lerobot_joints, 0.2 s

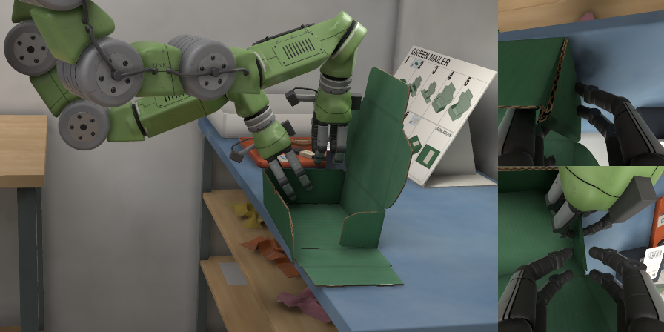R joints -23 29 48 28 53 -113 -19, 612 102 121, 6 33 -94, 14 93 34, 22, tips 18 -19 146, 18 19 146, -18 19 147, -18 -19 147. L joints -6 -10 31 93 152 98 58, 571 135 38, 52 -9 -85, 15 99 -1, 4, tips 19 -3 142, 18 -22 144, -18 -19 144, -18 0 142. Torso joints 737. Base. Camera 94 -1412 531, 22 94 -27, 97 -22 5
{"right_j1.pos": -22.9, "right_j2.pos": 28.6, "right_j3.pos": 47.7, "right_j4.pos": 27.5, "right_j5.pos": 53.1, "right_j6.pos": -112.8, "right_j7.pos": -19.0, "right_grip.pos": 17, "right_thumb_x.pos": 18.1, "right_thumb_y.pos": -18.9, "right_thumb_z.pos": 146.3, "right_index_x.pos": 18.4, "right_index_y.pos": 18.9, "right_index_z.pos": 146.5, "right_middle_x.pos": -18.4, "right_middle_y.pos": 19.4, "right_middle_z.pos": 146.6, "right_ring_x.pos": -18.4, "right_ring_y.pos": -19.4, "right_ring_z.pos": 146.7, "left_j1.pos": -6.5, "left_j2.pos": -9.8, "left_j3.pos": 30.8, "left_j4.pos": 92.6, "left_j5.pos": 151.8, "left_j6.pos": 97.7, "left_j7.pos": 58.1, "left_grip.pos": 3, "left_thumb_x.pos": 18.8, "left_thumb_y.pos": -2.8, "left_thumb_z.pos": 142.3, "left_index_x.pos": 18.4, "left_index_y.pos": -22.5, "left_index_z.pos": 144.2, "left_middle_x.pos": -18.4, "left_middle_y.pos": -19.1, "left_middle_z.pos": 144.2, "left_ring_x.pos": -18.4, "left_ring_y.pos": -0.1, "left_ring_z.pos": 142.5, "t1.pos": 737.3, "forward.pos": 0.0, "left.pos": 0.0, "turn_left.pos": 0.0}

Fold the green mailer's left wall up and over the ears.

{"right_j1.pos": -26.0, "right_j2.pos": 35.8, "right_j3.pos": 40.1, "right_j4.pos": 24.7, "right_j5.pos": 49.8, "right_j6.pos": -106.9, "right_j7.pos": -20.5, "right_grip.pos": 17, "right_thumb_x.pos": 18.1, "right_thumb_y.pos": -18.9, "right_thumb_z.pos": 146.3, "right_index_x.pos": 18.4, "right_index_y.pos": 18.8, "right_index_z.pos": 146.9, "right_middle_x.pos": -18.4, "right_middle_y.pos": 19.5, "right_middle_z.pos": 146.3, "right_ring_x.pos": -18.4, "right_ring_y.pos": -19.4, "right_ring_z.pos": 146.7, "left_j1.pos": -6.5, "left_j2.pos": -9.9, "left_j3.pos": 30.8, "left_j4.pos": 92.6, "left_j5.pos": 151.8, "left_j6.pos": 97.7, "left_j7.pos": 58.1, "left_grip.pos": 0, "left_thumb_x.pos": 18.8, "left_thumb_y.pos": -13.0, "left_thumb_z.pos": 136.7, "left_index_x.pos": 18.4, "left_index_y.pos": -7.1, "left_index_z.pos": 138.8, "left_middle_x.pos": -18.4, "left_middle_y.pos": 8.1, "left_middle_z.pos": 131.7, "left_ring_x.pos": -18.4, "left_ring_y.pos": -20.3, "left_ring_z.pos": 130.0, "t1.pos": 737.3, "forward.pos": 0.0, "left.pos": 0.0, "turn_left.pos": 0.0}
